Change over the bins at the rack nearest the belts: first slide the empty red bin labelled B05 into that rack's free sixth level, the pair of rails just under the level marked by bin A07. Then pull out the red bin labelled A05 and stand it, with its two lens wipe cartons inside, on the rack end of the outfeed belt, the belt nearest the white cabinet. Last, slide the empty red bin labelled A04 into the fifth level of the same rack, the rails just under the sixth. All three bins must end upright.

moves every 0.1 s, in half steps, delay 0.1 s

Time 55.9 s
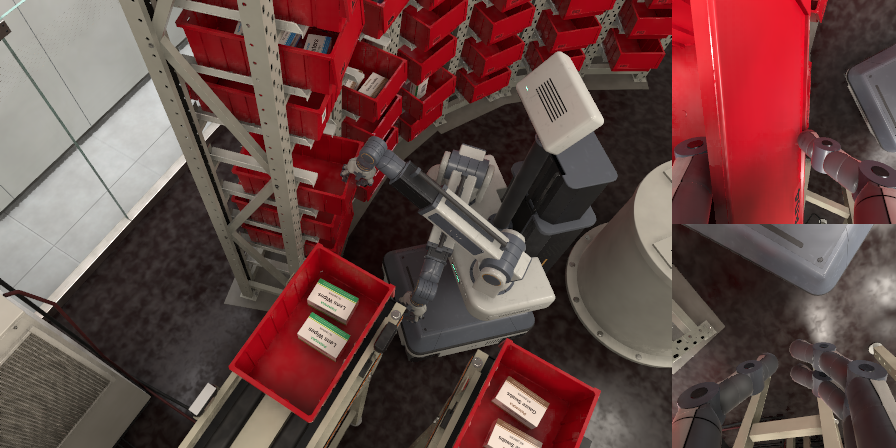C562 R565982416487599501567510427009t500486645i512513646m488513646e582914438 L518888500479596519591527468018t500520644i512484646m488486646e550841477

L568476474501502504500
L559478476503502505500
L548482481503502507500
L535486486
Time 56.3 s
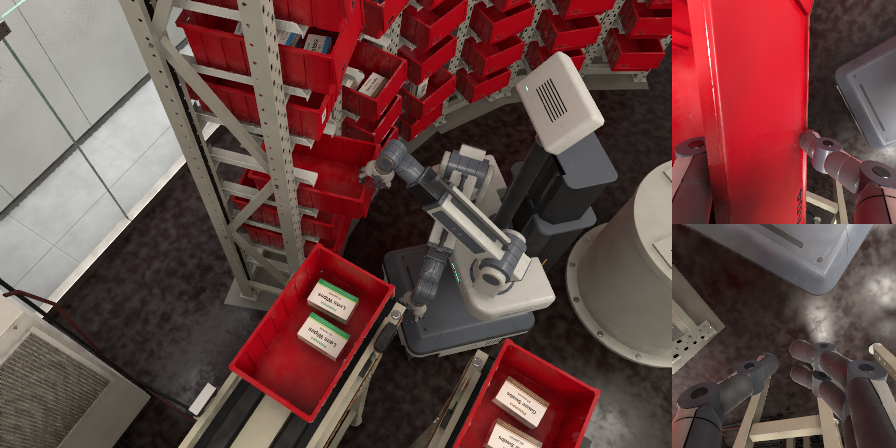C562 R565982416487599501567510427009t500486645i512513646m488513646e582914438 L531885495479596520590527467018t500521644i512484646m488487646e562839471

L524490492
L513492496
hold
L500494500503500507500
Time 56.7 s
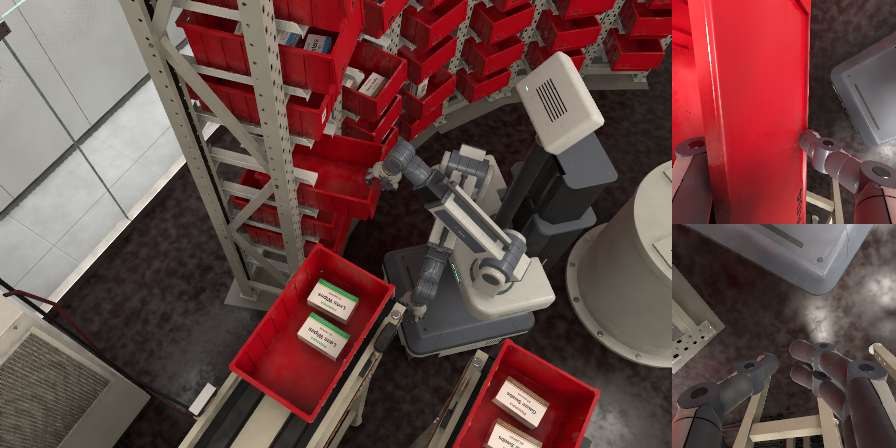C562 R565982416487599501567510427009t500486645i512513646m488513646e582914438 L534884494479596520590527466018t500521644i512484646m488487646e565839470

L500496500502502509500
L502496500502502511500
L502494500
hold
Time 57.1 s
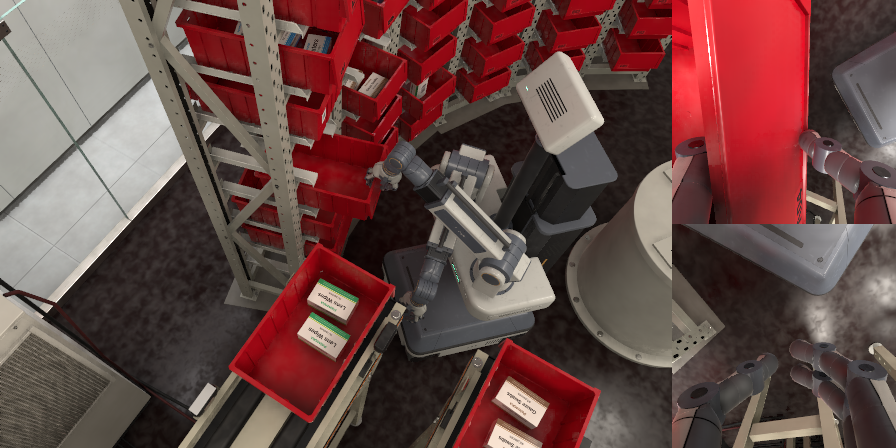C562 R565982416487599501567510427009t500486645i512513646m488513646e582914438 L534884494478595521590528466018t500521644i512484646m488487646e565839470

hold
L502496498504498509500
L506494499
L514492501503498507500
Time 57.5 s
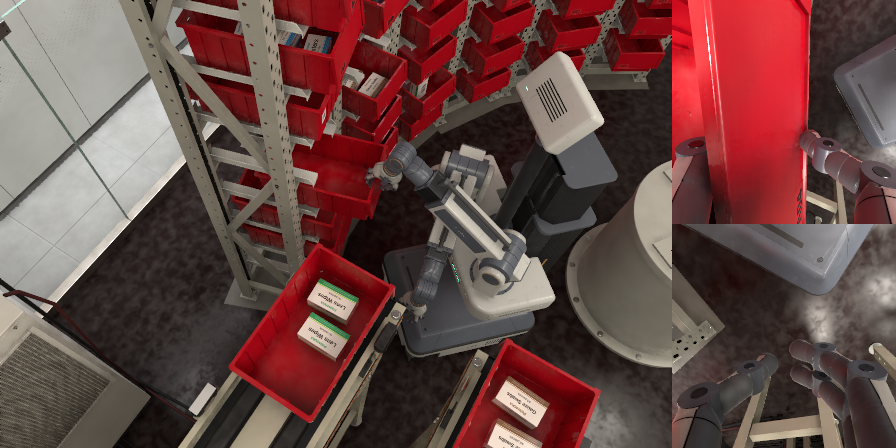C562 R565982416487599501567510427009t500486645i512513646m488513646e582914438 L534884494477595521590530467018t500521644i512484646m488487646e566839470

L526490501501496506500
L540486501499494508500
L554484506499492508500
L565482510499488506500
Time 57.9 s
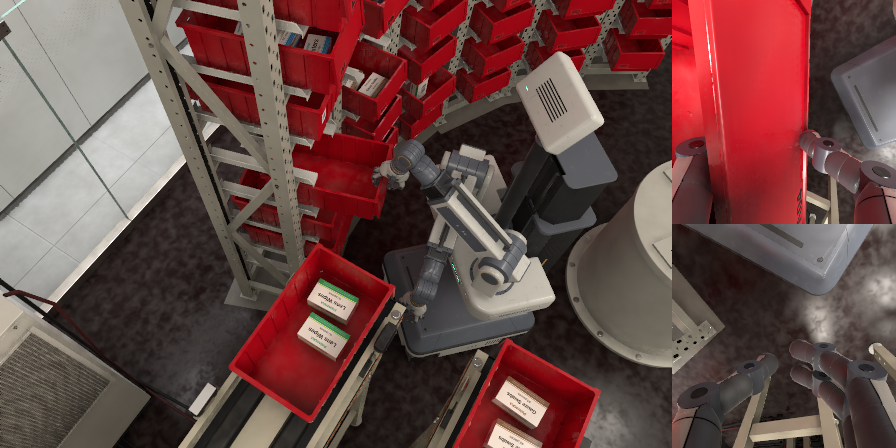C562 R565982416487599501567510427009t500486645i512513646m488513646e582914438 L542882495475595519591529470018t500521644i512484646m488487646e573838471

L574484520499484506500
L579484533499482506500
L577488545499478508500
L567492553499474508500
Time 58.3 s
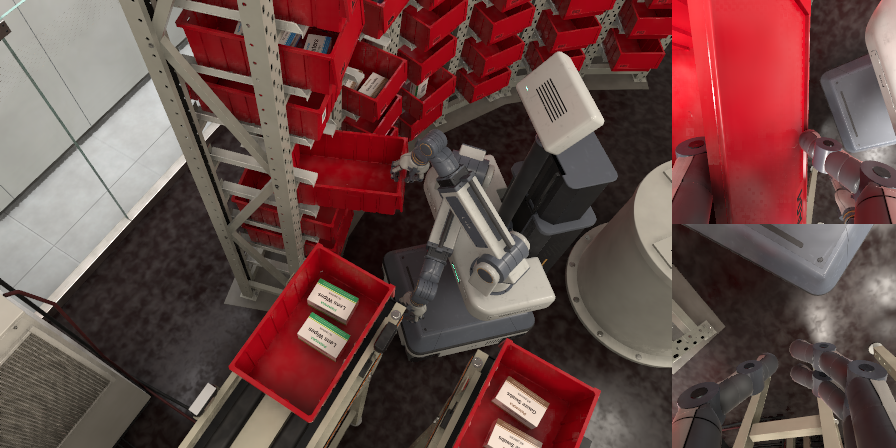C562 R565982416487599501567510427009t500486645i512513646m488513646e582914438 L558880501473595513594529482018t500521644i512485646m488487646e587837478

L556496561501474506500
L544498567501472506500
L532498569502472509500
L522496569502472509500
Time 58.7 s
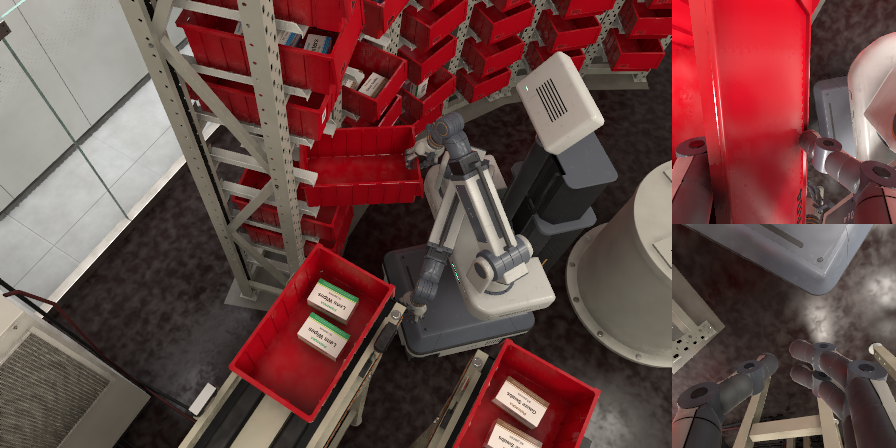C562 R565982416487599501567510427009t500486645i512513646m488513646e582914438 L567881516470595507595530502018t500521644i512485646m488487646e595837493

L512494567503472507500
L504494566503472507500
L499494561503472507500
L496494554501472506500
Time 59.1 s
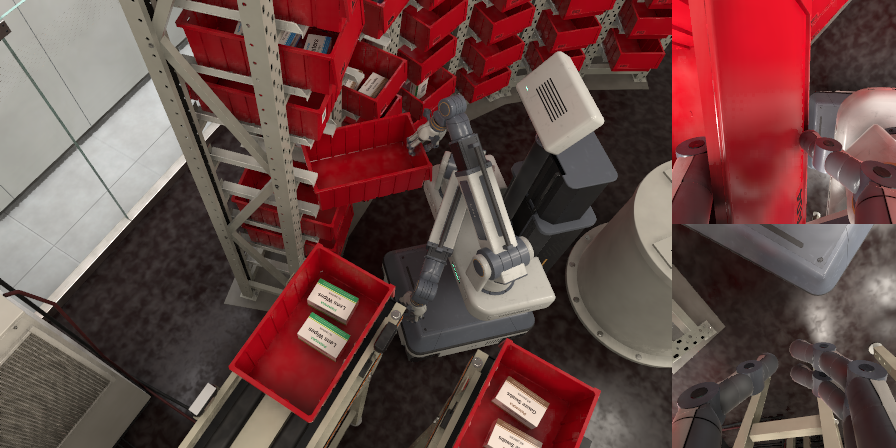C562 R565982416487599501567510427009t500486645i512513646m488513646e582914438 L568880530468595502592530523018t500521644i512485646m488487646e596835509

L494494546501472506500
L493494537503472507500
L493492529503472507500
L492492523503472507500
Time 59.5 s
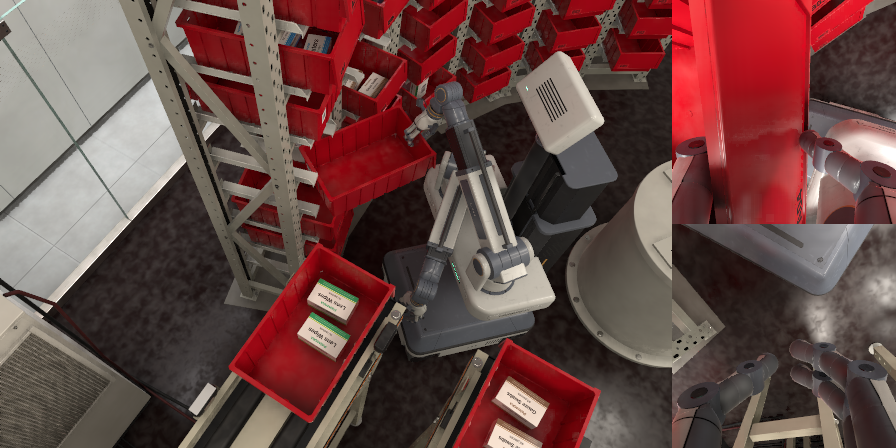C562 R565982416487599501567510427009t500486645i512513646m488513646e582914438 L566880538469595498585529543018t500521644i512485646m488487646e594834519

L493492517503474507500
L494492511501474506500
L493492507501472506500
L493492503503472507500
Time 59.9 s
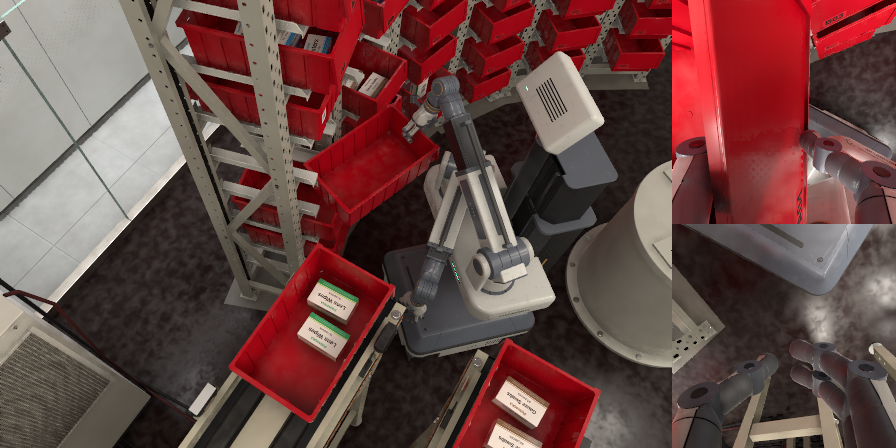C562 R565982416487599501567510427009t500486645i512513646m488513646e582914438 L565879541469595495575528560018t500521644i512485646m488487646e592833524

L494492499503474507500
L494492499503476507500
L494494499501478506500
L496494499501482506500
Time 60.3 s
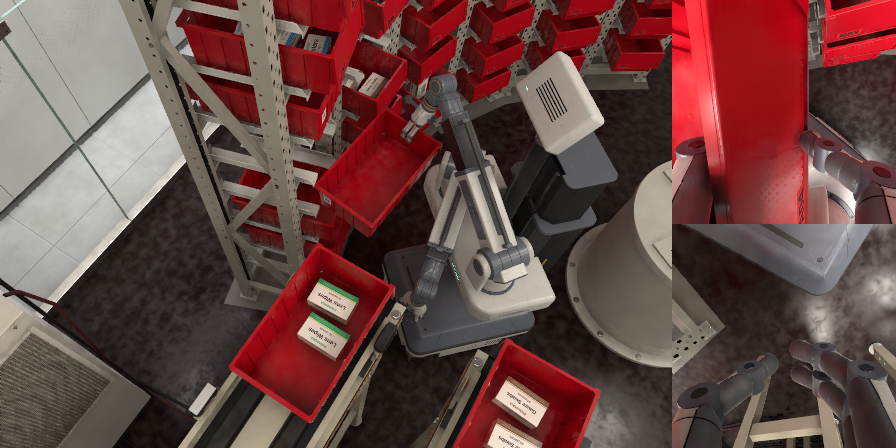C562 R565982416487599501567510427009t500486645i512513646m488513646e582914438 L563879541469595494562525575018t500521644i512484646m488487646e590833524

L498494498499486506500
L500494498497490506500
hold
hold
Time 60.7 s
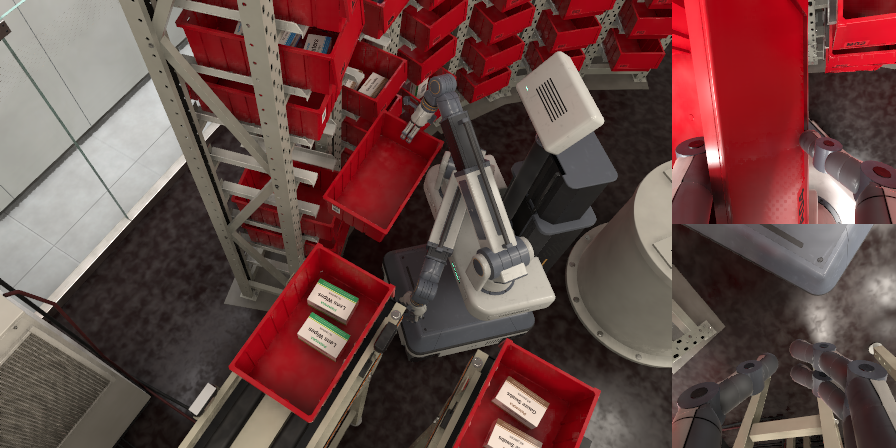C562 R565982416487599501567510427009t500486645i512513646m488513646e582914438 L563879541469595493555524580018t500522644i512484646m488487646e590833524

L500494500493500503500
R500492500 L500490500
R500482500e502484502 L500480498e498482502
R500472500e502474502 L502468498e500468500
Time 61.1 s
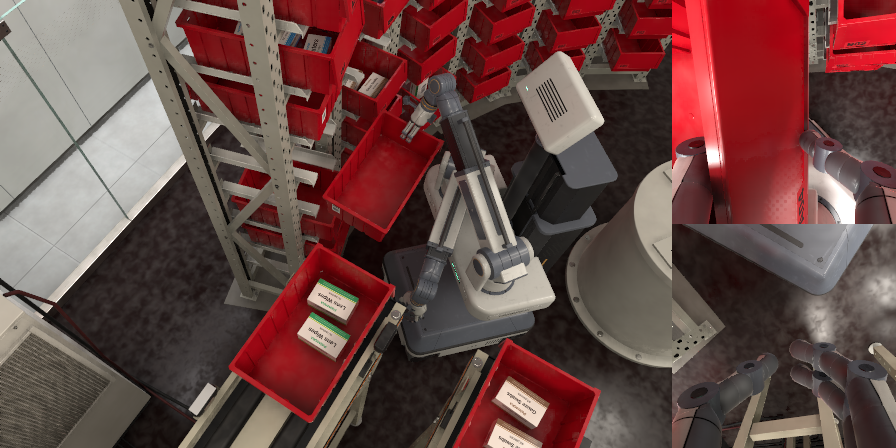C562 R565980416487599501567510427009t500486645i512513646m488513646e582912438 L563877540469595493555524580018t500522644i512484646m488487646e590831524

R500462500e502462502 L502456500e500458502
R502454500e502454502 L502450502t500477491i500517492m500516493e499452504
R502450500e502454502 L502448500e499450504
R500456498e502460502 L502454498e500456502
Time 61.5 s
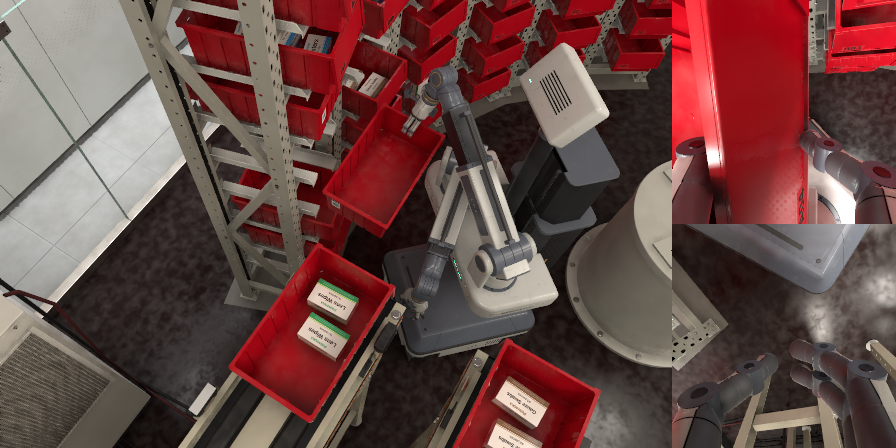C562 R565971417487599501567510427009t500486645i512513646m488513646e582903438 L563868541469595493556524580018t500522644i512484646m488487646e590822524

R500464498e502466502 L502462500e500462502
R500462500e502462502 L500460500e500460502
R500458500e502460502 L500456500e500456502
R500460500e502462502 L502456500e500456502
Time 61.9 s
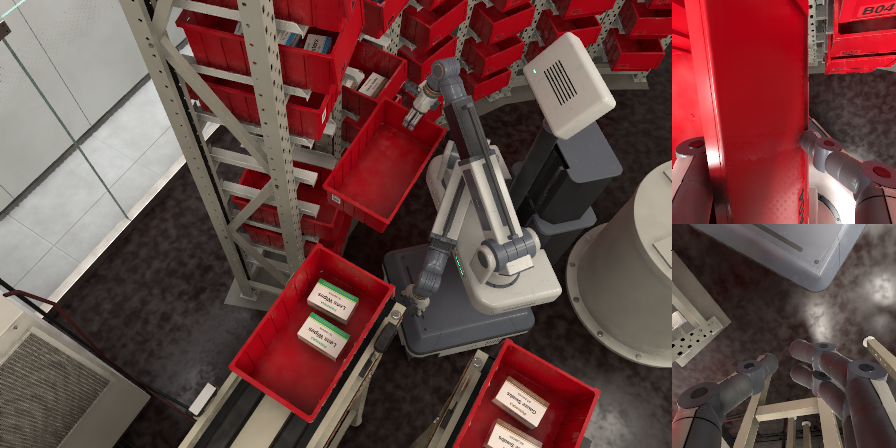C562 R565963416487599501567510427009t500486645i512513646m488513646e582895438 L562860541469595493556524580019t500522644i512484646m488487646e590814524

R500462500e502464502 L502458500e500458502
R500462500e502462502 L502458500e500460502
R500462500e502462502 L502458500e500460502
R500464500e502464502 L502462500e500464502
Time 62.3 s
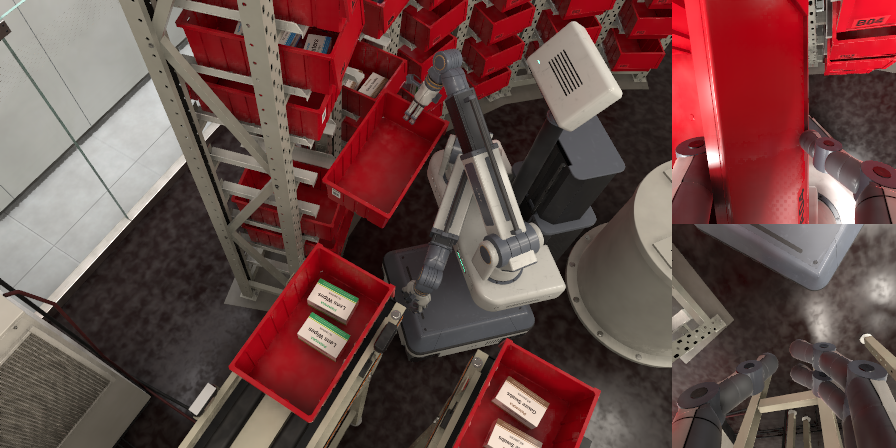C562 R565955417487599501567510427009t500486645i512513646m488513646e582887438 L562852541469595493556524580019t500522644i512484646m488487646e590806524

R500468500e502468500 L502466498e502466502
R502462498e502462500 L502460498e500460500
R502456498e502458500 L502454500e500454502
R500460500e502462502 L502456500e499458504
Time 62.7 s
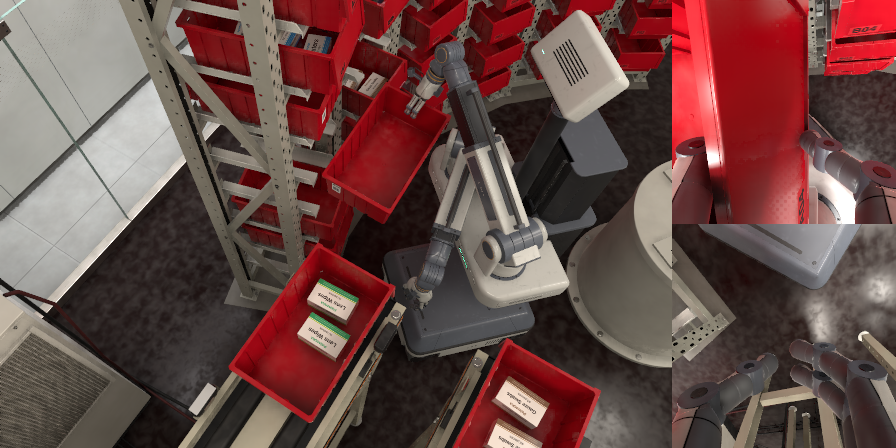C562 R565947416487599501567510427009t500486645i512513646m488513646e582879438 L563844540469595493556524580019t500522644i512484646m488488646e590798524

R500464500e500464502 L502460500e500460502
R500460500e502460502 L500456500e500458502
R500462500e502462502 L502458500e500460502
R500466500e502466502 L502462500e502462502
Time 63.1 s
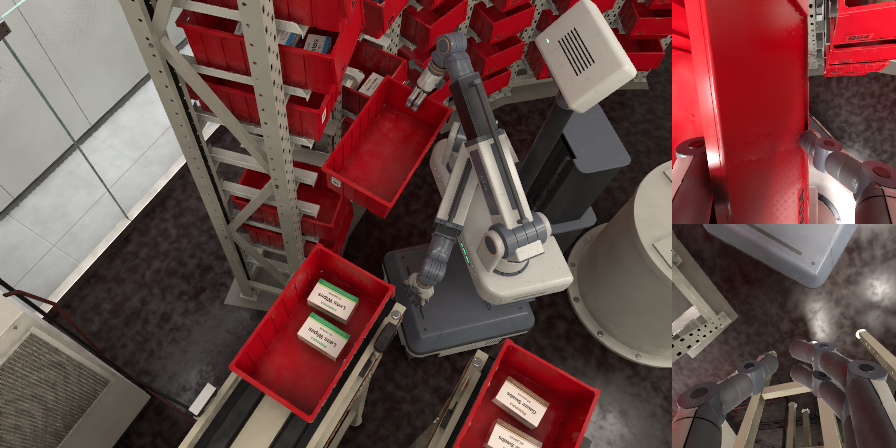C562 R565939417487599501567510427009t500486645i512513646m488513646e582871438 L562836541469595493556524580019t500522644i512484646m488487646e590790524

R500464500e502464500 L502462500e500462502
R500466498e502466502 L502464500e500466502
R502476498e500474502 L502474498e500474500
R502488500 L502486498
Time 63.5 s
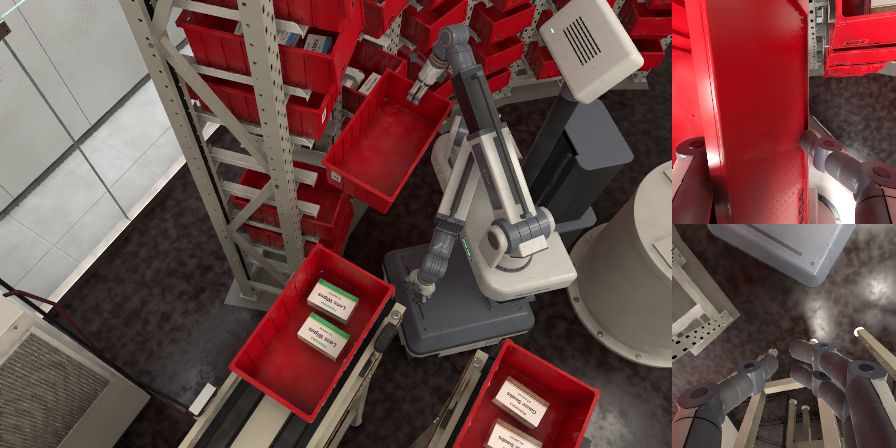C562 R565933416487599501567510427009t500486645i512513646m488513646e582865438 L563830540469595493556524580019t500522644i512484646m488487646e590783524

L502492500
hold
L500492500
hold
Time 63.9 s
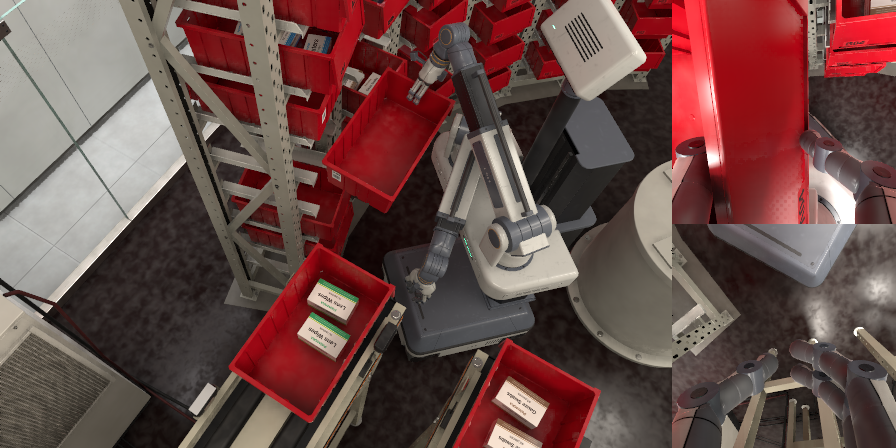C562 R565933417487599501567510427009t500486645i512513646m488513646e582864438 L563830541469595493555524580019t500522645i512484646m488488646e590783524

hold
L502494500493502503500
L502494498493506503500
L502496498491510502500
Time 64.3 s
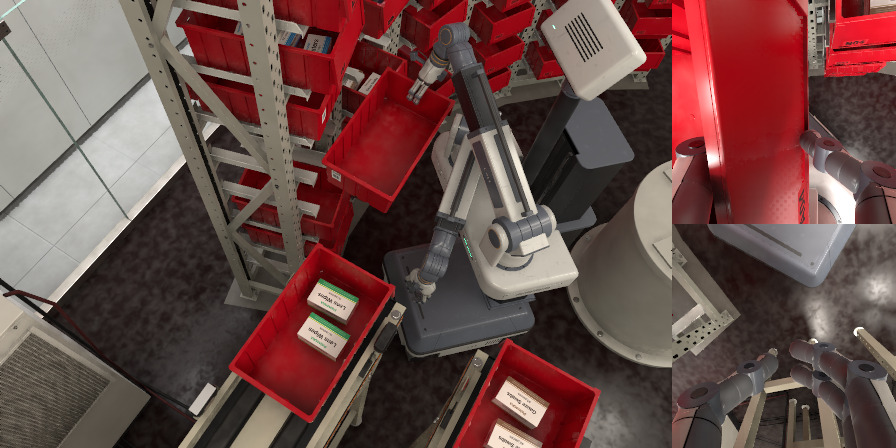C562 R565933417487599501567510427009t500486645i512513646m488513646e582864438 L563829541469595493557524578019t500522645i512484646m488488646e590783524

L504496501489512502500
L504496503487518502500
L506496501487522502500
L506496499487524504500
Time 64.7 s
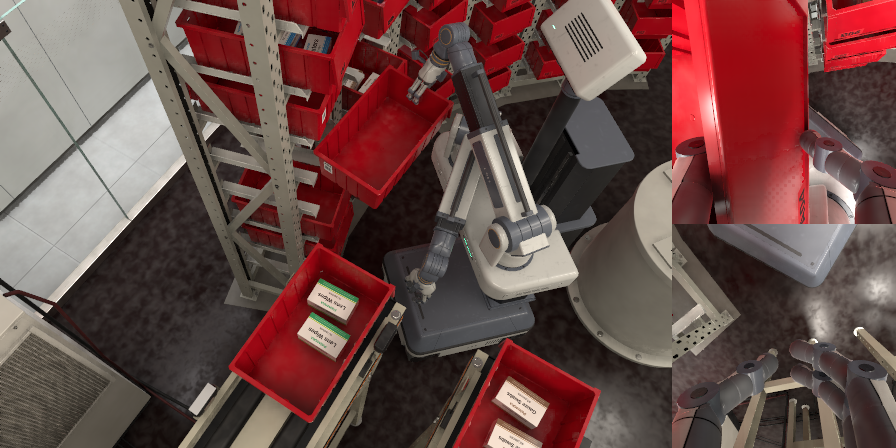C562 R565933417487599501567510427009t500486645i512513646m488513646e582864438 L563830541470595493567527570019t500522645i512484646m488488646e590783525

L507496497487524504500
L507498495487526504500
L508498491489526504500
L508496487489524504500
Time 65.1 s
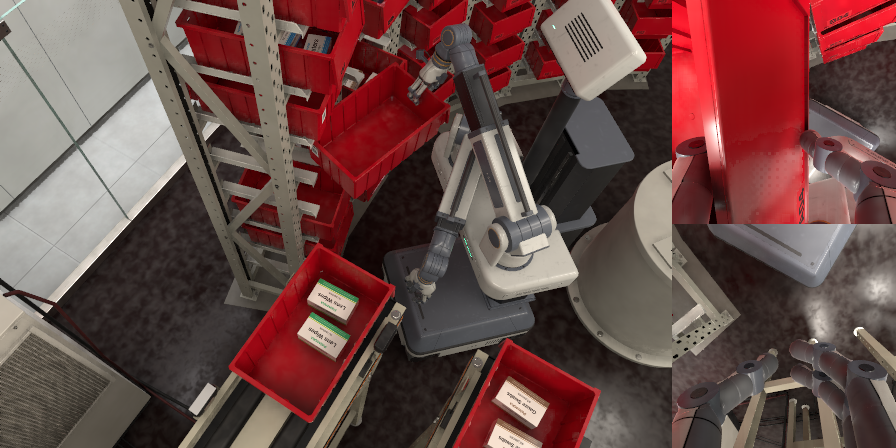C562 R565933417487599501567510427009t500486645i512513646m488513646e582864438 L565831540469595494579530554019t500522645i512485646m488488646e592784523

L509496485491524504500
L509496483491526504500
L510496479493524507500
L508496477493522507500
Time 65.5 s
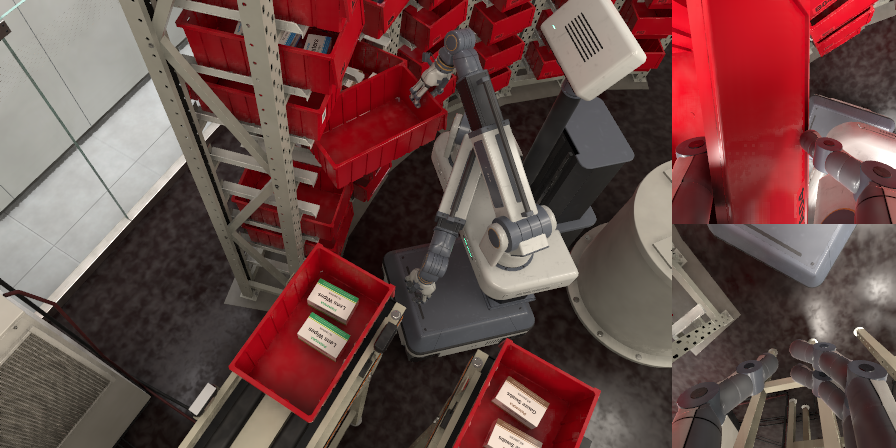C562 R565933417487599501567510427009t500486645i512513646m488513646e582864438 L566831536468595496587531538019t500522645i512485646m488487646e594785518

L508496479495518505500
L507494483495512505500
L506494489497508506500
L503494494
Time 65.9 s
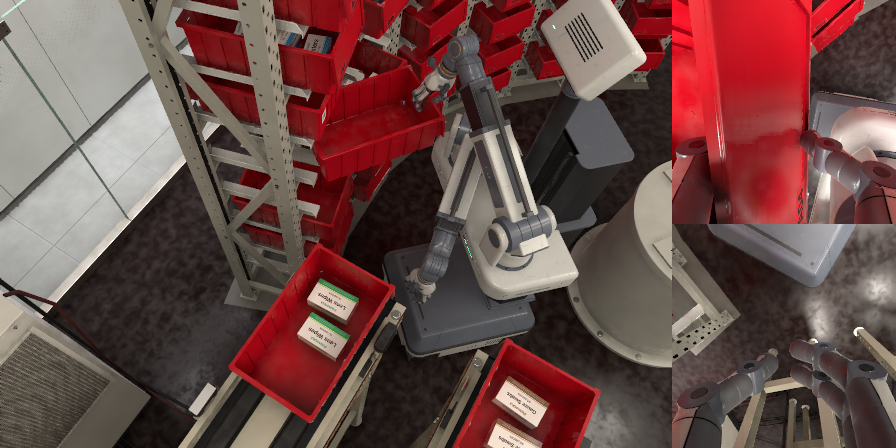C562 R565933417487599501567510427009t500486645i512513646m488513646e582864438 L568831533468595499591531528019t500522645i512485646m488487646e595785514

L501494496497502507500
L500494498
hold
L502496500499500506500
L503494494499502506500
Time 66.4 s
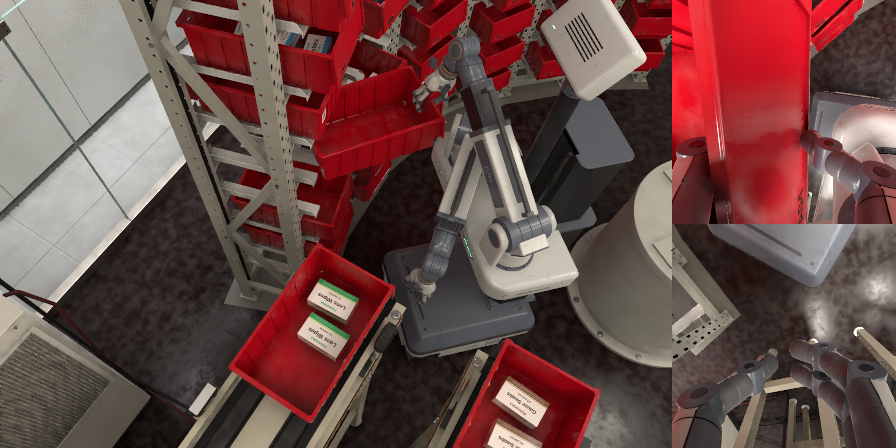C562 R565933417487599501567510427009t500486645i512513646m488513646e582864438 L568831533467595499591532527019t500522645i512485646m488487646e596785513

L505492487499506506500
L509488475499512504500
L513486466499516504500
L512486456499520504500
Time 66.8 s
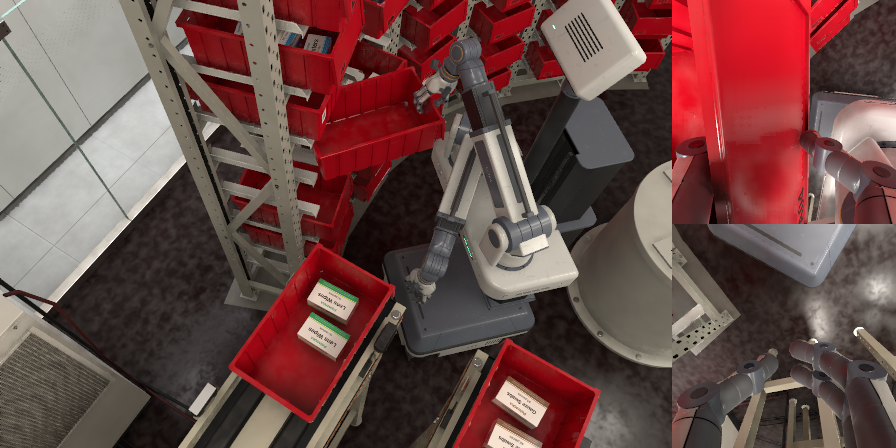C562 R565933417487599501567510427009t500486645i512513646m488513646e582864438 L569830529469595502593530521019t500522645i512485646m488488646e597785507

L510486449501524504500
L502486443501526504500
L495488440499526506500
L483492438497526506500
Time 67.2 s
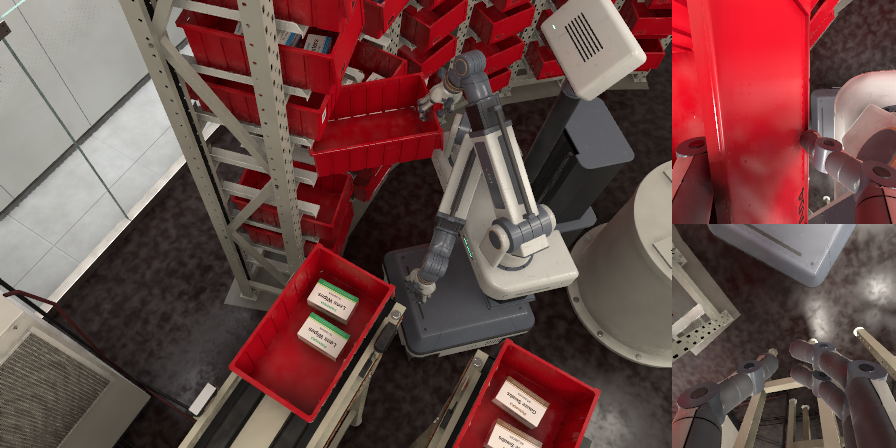C562 R565933417487599501567510427009t500486645i512513646m488513646e582864438 L570828518471595510596529505019t500522645i512485646m488488646e597785492

L473494436497526507500
L461498438497526507500
L451498444497524507500
L440502452497522507500
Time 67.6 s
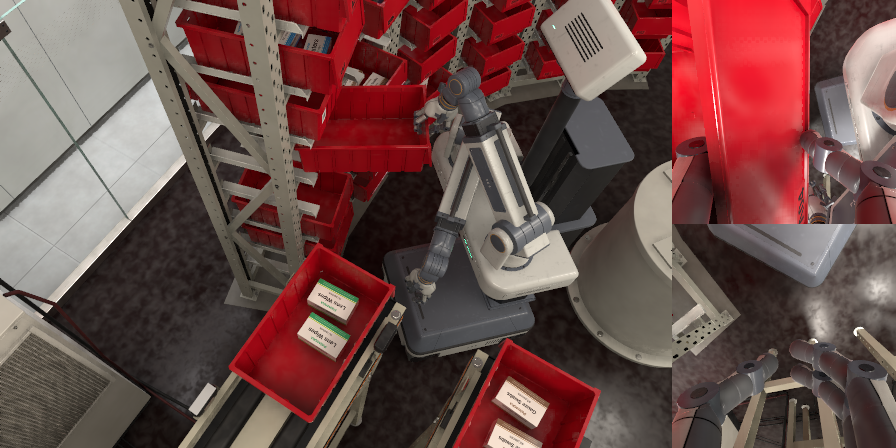C562 R565933416487599501567510427009t500486645i512513646m488513646e582864438 L564828504473595514595529486019t500522645i512485646m488488646e590786479

L434504459499520508500
L429510468500518510500
L425514478502514511500
L423514486502512511500
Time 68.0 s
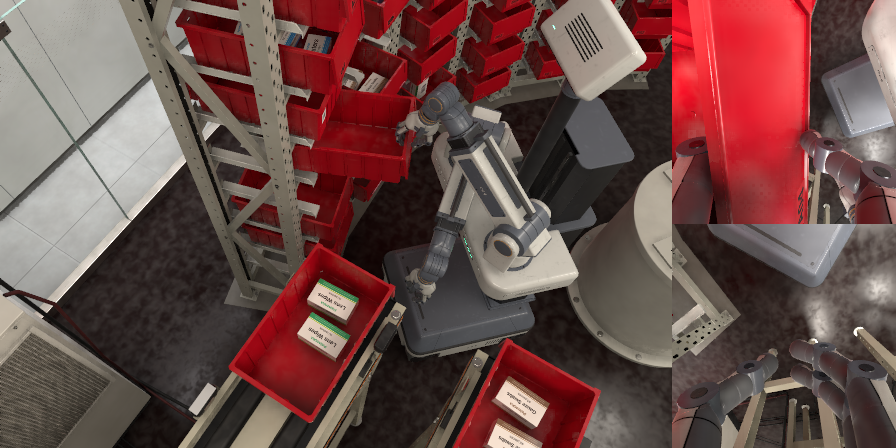C562 R565933416487599501567510427009t500486645i512513646m488513646e582864438 L549831496475595517591529472019t500522645i512485646m488487646e578788472

L424514492504510511500
L427512501502508511500
L427512509502506509500
L426510515
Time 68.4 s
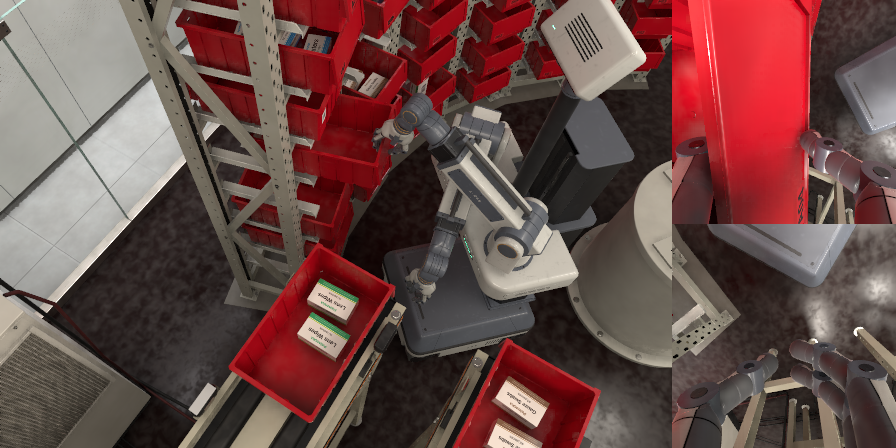C562 R565933416487599501567510427009t500486645i512513646m488513646e582864438 L532835495475595520589531466019t500522645i512485646m488488646e564790472

L427510519
L429508521501500506500
L432504524
L439502523
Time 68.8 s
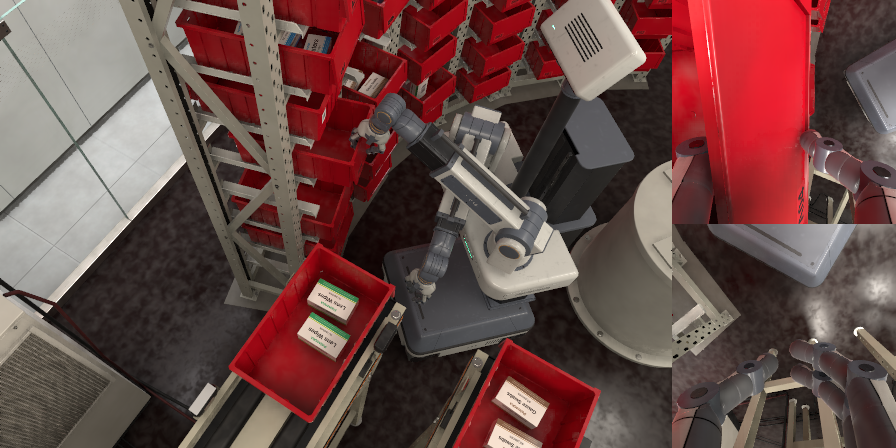C562 R565933416487599501567510427009t500486645i512513646m488513646e582864438 L516838499475595520588531465019t500522645i512485646m488487646e549791476

L448504519
L461502515
L474500509
L485496505
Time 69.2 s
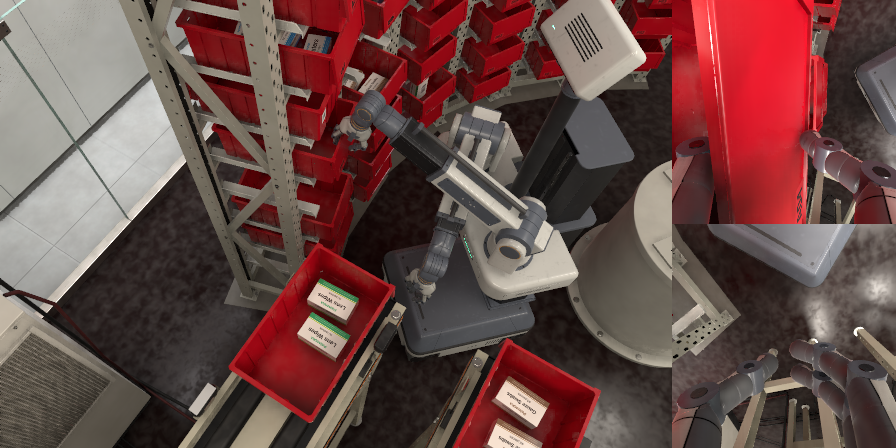C562 R565933416487599501567510427009t500486645i512513646m488513646e582864438 L505840503474594520588532465018t500522645i512485646m488487646e540792479

L496496501503500505500
L502496500504500503500
hold
L502498500502500498500t500480493i500515494m500514494
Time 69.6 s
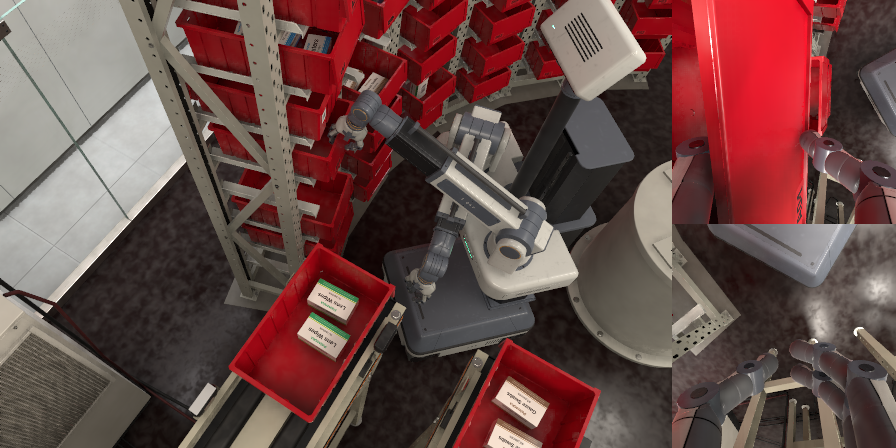C562 R565933416487599501567510427009t500486645i512513646m488513646e582864438 L504840503474594521588532465018t500522645i512485646m488487646e540792479

Lt500492498i500506498m500506498
Lt500501500i500499500m500499500
Lt500502500i500498500m500498500
Lt500503500i500497500m500497500
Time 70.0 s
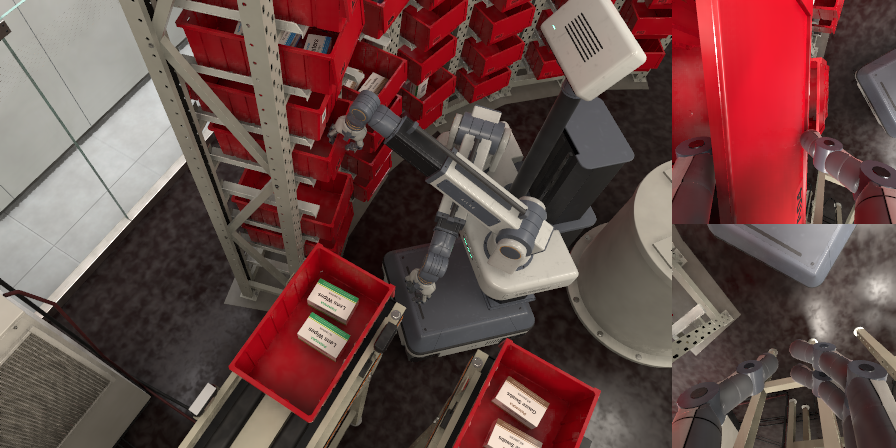C562 R565933416487599501567510427009t500486645i512513646m488513646e582864438 L504840503475595522588531465022t500523645i512483646m488486647e539792479

Lt500504500i500497500m500497500
Lt500511500i500488500m500483499
Lt500516500i500482500m500474499
Lt500511500i500484500m500479499
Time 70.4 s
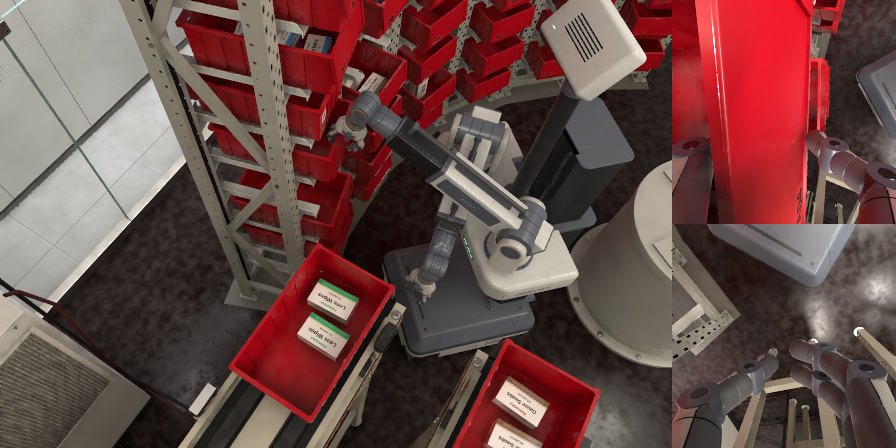C562 R565933416487599501567510427009t500486645i512513646m488513646e582864438 L504840503475594522588532465038t500531645i512476646m488476647e539792479

Lt500505500m500491500
L500496500
L502488498501498504500
L504476499500498508500m500501500
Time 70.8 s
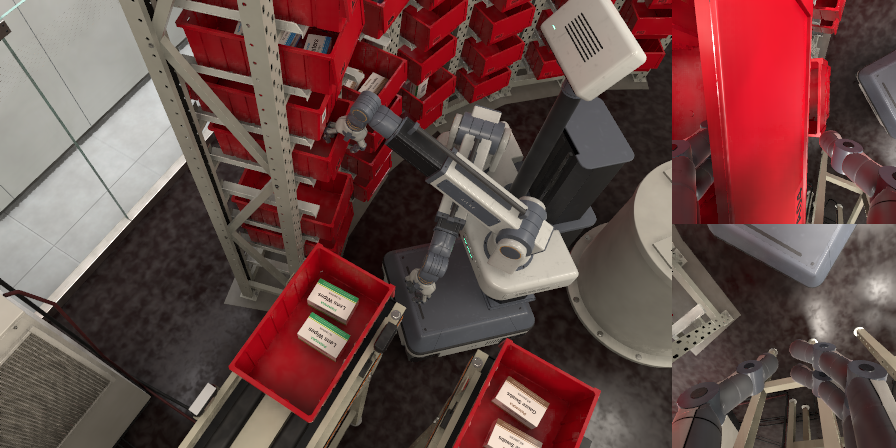C562 R565933416487599501567510427009t500486645i512513646m488513646e582864438 L504839503475594522588532466060t500539645i512463646m488461646e540792479

L507458497503498515500
L507442497505498519500
L520434493504496521500
L532432490503492519500
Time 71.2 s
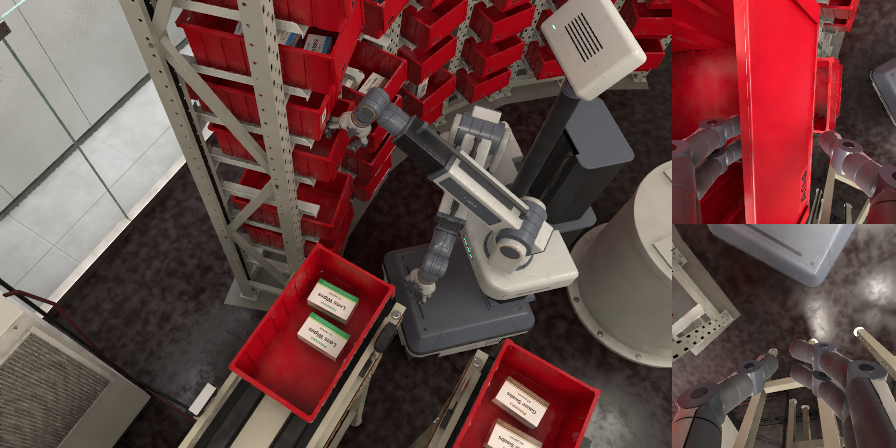C562 R565933416487599501567510427009t500486645i512513646m488513646e582864438 L505830502463590524585543468059t500539645i512463646m488462646e548785477

L548440484501492516500
L559452480500492512500
L568472476499492506500
L572488473496494499500
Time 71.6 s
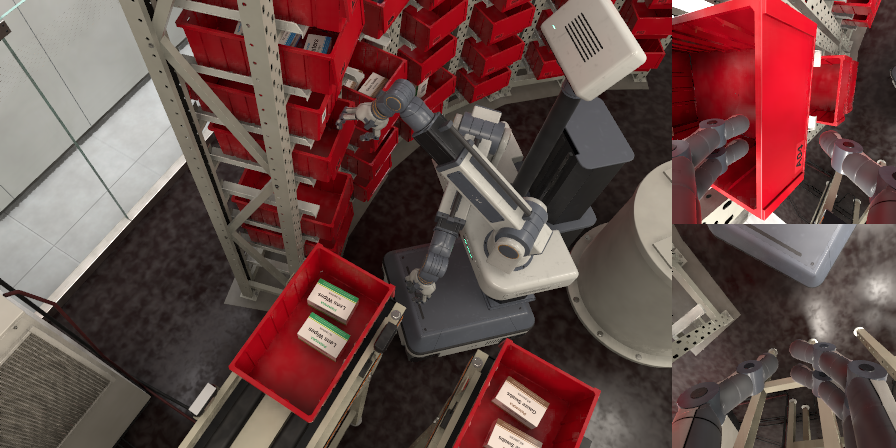C562 R565933416487599501567510427009t500486645i512513646m488513646e582864438 L516818499452585522581552473059t500539645i512463646m488462646e563780474

L573498479495496495500
L567502490493498495500
L554502496491500494500
L537500499493500495500
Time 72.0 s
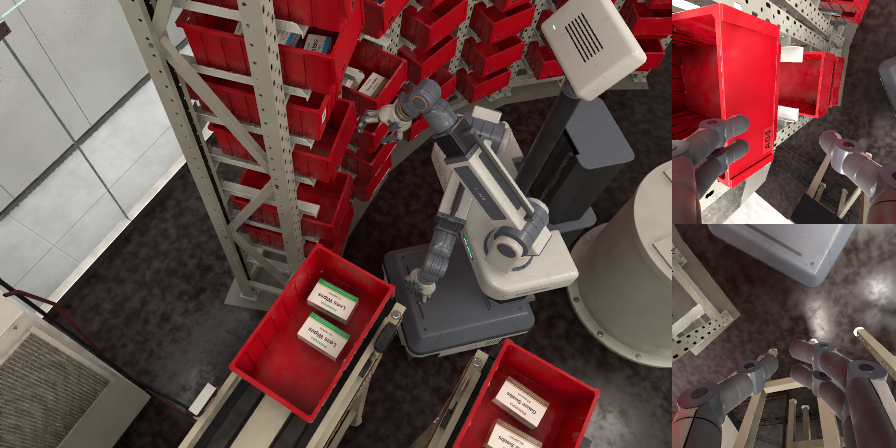C562 R565933416487599501567510427009t500486645i512513646m488513646e582864438 L530818495454587517583549473059t500539645i512463646m488462646e575780473

L520500500
hold
hold
hold
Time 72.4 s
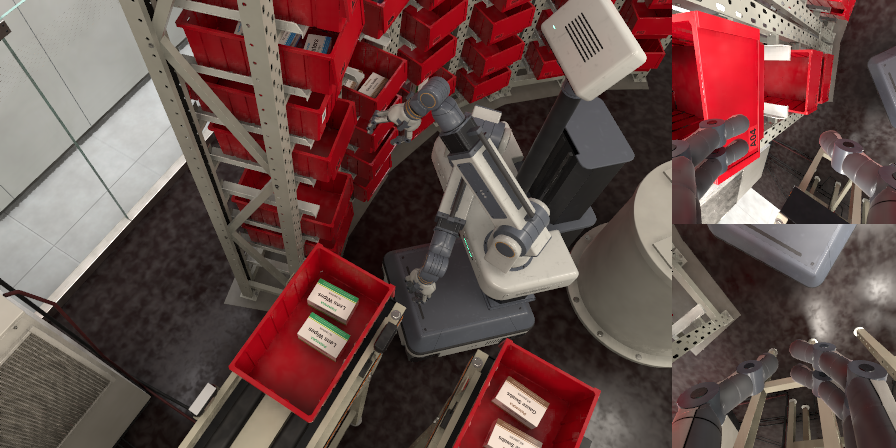C562 R565933416487599501567510427009t500486645i512513646m488513646e582864438 L534818495455588515584547472059t500539645i512463646m488462646e576780473

hold
hold
hold
hold
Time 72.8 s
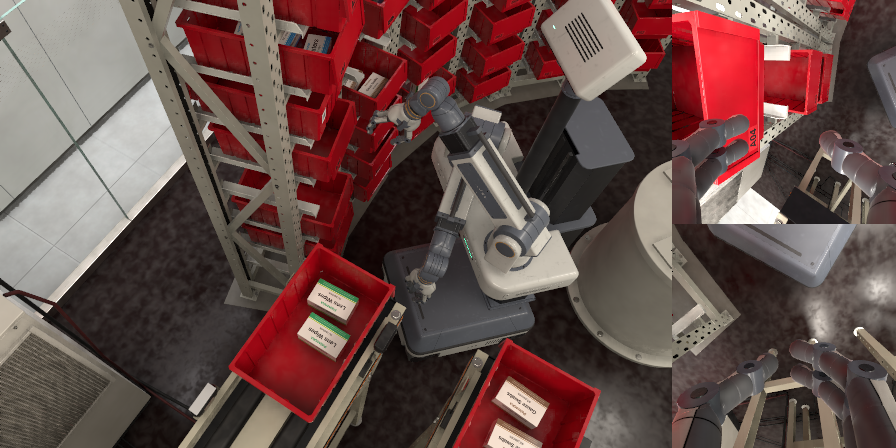C562 R565933416487599501567510427009t500486645i512513646m488513646e582864438 L534818495456588515584547472059t500539645i512463646m488462646e576780473

hold
hold
hold
hold
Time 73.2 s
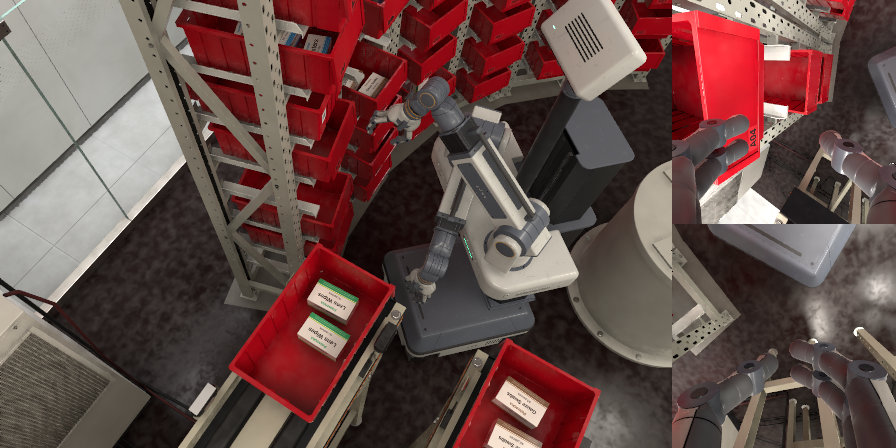C562 R565933416487599501567510427009t500486645i512513646m488513646e582864438 L534818495456588515584547472059t500539645i512463646m488462646e576780473

done
